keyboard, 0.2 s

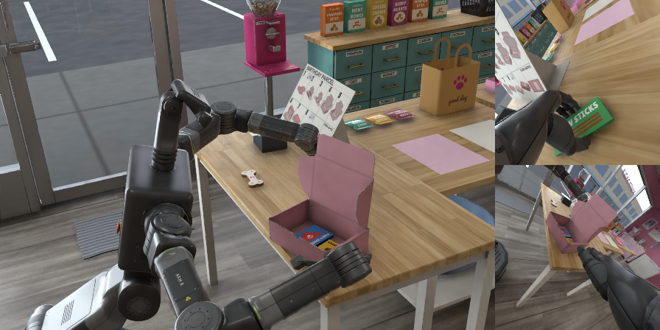R 174 836 1011, 4 98 17, 21 -18 96, 30, tips 55 104 74, 27 143 97, 5 153 102, -18 145 97, -40 123 85. L 227 963 1805, 0 100 0, -53 0 -85, 50, tips 16 -14 124, 21 -78 125, 4 -79 125, -13 -78 122, -27 -75 109. Base. Camera 1738, -2 45 89, 100 5 0

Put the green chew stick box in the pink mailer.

L> r6 x15
